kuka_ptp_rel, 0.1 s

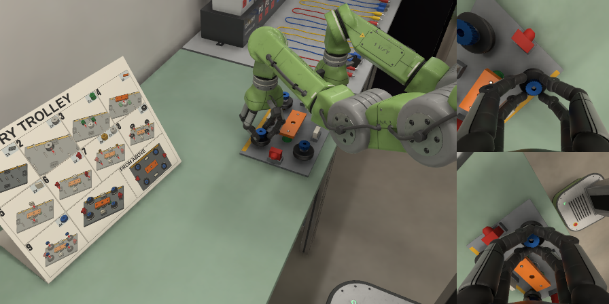R joints 15 -27 52 80 131 132 -30, 402 -284 52, 0 -1 -100, -84 55 0, 0, tips 20 -4 146, 18 7 145, -18 5 146, -18 -6 146. L joints -35 32 11 52 140 118 36, 524 -112 51, 0 0 -100, 75 66 0, 19, tips 18 18 146, 18 -18 146, -18 -17 147, -18 18 147. Torso joints 814. Base. Camera 235 685 785, 31 -65 -69, -90 -44 0

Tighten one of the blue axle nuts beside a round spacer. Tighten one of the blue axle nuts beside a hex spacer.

R: GRIP(0.2)
L: PTP_REL {A1 0.05, A2 0.26, A3 -0.70, A4 0.58, A5 -0.17, A6 0.32, A7 11.72}
L: GRIP(12.0)
L: SET_thumb({thumb_x 0.0, thumb_y -1.0, thumb_z -0.6})
L: SET_index({index_x 0.0, index_y 3.0, index_z 0.0})
L: SET_middle({middle_x 0.0, middle_y 2.0, middle_z 0.0})
L: SET_ring({ring_x 0.0, ring_y -2.1, ring_z 0.0})
